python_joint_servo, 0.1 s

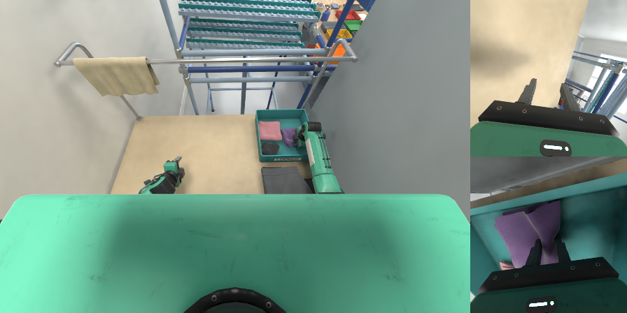R joints 19 14 -2 69 15 -73 85, 639 -367 25, 25 1 -97, -97 -2 -25, 28. L joints -15 42 -31 122 -20 -51 -27, 444 270 137, 79 1 -62, 62 1 79, 50. Torso joints 860. Base. Head 0 62. Camera 117 1 831, 47 0 -88, 0 -100 0
right.servo_j([0.335, 0.238, -0.033, 1.199, 0.257, -1.280, 1.489])
right.gripper.move(0.028)
left.servo_j([-0.269, 0.738, -0.546, 2.125, -0.348, -0.893, -0.479])
left.gripper.move(0.050)
torso.move(0.860)
base.move(0.000, 0.000, 0.000)
head.move(-0.001, 1.082)

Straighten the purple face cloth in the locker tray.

right.servo_j([0.330, 0.237, -0.031, 1.201, 0.257, -1.261, 1.488])
right.gripper.move(0.027)
left.servo_j([-0.269, 0.738, -0.546, 2.125, -0.347, -0.894, -0.479])
head.move(-0.002, 1.082)
